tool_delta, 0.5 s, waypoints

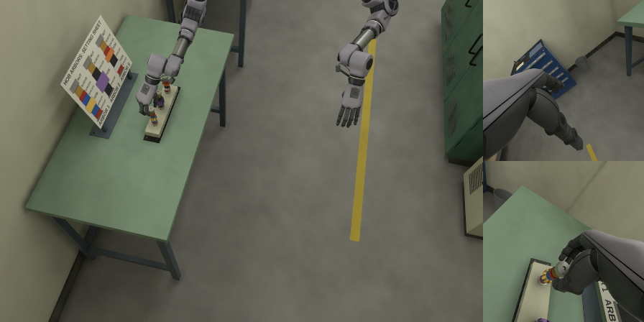R -359 1517 1129, -1 100 1, -52 1 -85, 37, tips 14 20 125, 23 72 125, 5 73 125, -11 40 66, -27 38 59. L 462 1372 1024, 0 100 0, 23 0 97, 96, tips 15 12 123, 26 -105 124, 5 -106 125, -16 -106 122, -40 -102 103. Base. Camera 1677, 3 87 50, 100 -3 0

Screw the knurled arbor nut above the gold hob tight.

R500500500499501378496t501504500i500498500m500496500r500500500l500500500 L500500500500500500500 B500500500
